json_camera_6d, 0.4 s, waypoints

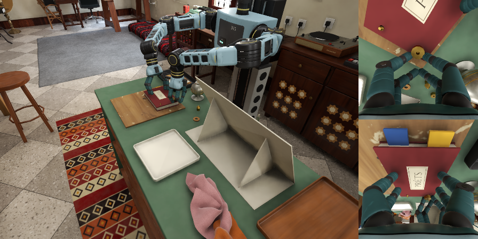R -112 -160 1111, 20 93 30, 87 -31 39, 76, tips 18 -47 131, 19 45 131, -19 47 132, -19 -46 132. L -8 -101 1047, 0 79 62, 49 -54 69, 17, tips 18 15 130, 19 -19 132, -19 -5 128, -19 7 128. Base. Camera 621, 0 -78 -62
{"right": {"position": [-0.112, -0.160, 1.111], "rotation": [-0.453, -0.180, 0.873, 0.868, -0.310, 0.387], "gripper": 0.076, "thumb": [0.018, -0.047, 0.131], "index": [0.019, 0.045, 0.131], "middle": [-0.019, 0.047, 0.132], "ring": [-0.019, -0.046, 0.132]}, "left": {"position": [-0.008, -0.101, 1.047], "rotation": [-0.874, -0.298, 0.385, 0.487, -0.542, 0.685], "gripper": 0.017, "thumb": [0.018, 0.015, 0.130], "index": [0.019, -0.019, 0.132], "middle": [-0.019, -0.005, 0.128], "ring": [-0.019, 0.007, 0.128]}, "base": [0.000, 0.000, 0.000]}

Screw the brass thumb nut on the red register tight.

{"right": {"position": [-0.113, -0.160, 1.112], "rotation": [-0.463, -0.172, 0.869, 0.862, -0.315, 0.397], "gripper": 0.078, "thumb": [0.019, -0.047, 0.131], "index": [0.019, 0.046, 0.131], "middle": [-0.019, 0.046, 0.131], "ring": [-0.019, -0.045, 0.132]}, "left": {"position": [-0.010, -0.099, 1.047], "rotation": [-0.839, -0.333, 0.429, 0.543, -0.522, 0.657], "gripper": 0.004, "thumb": [0.019, 0.015, 0.130], "index": [0.019, -0.013, 0.129], "middle": [-0.019, -0.012, 0.129], "ring": [-0.019, 0.013, 0.129]}, "base": [0.000, 0.000, -0.001]}
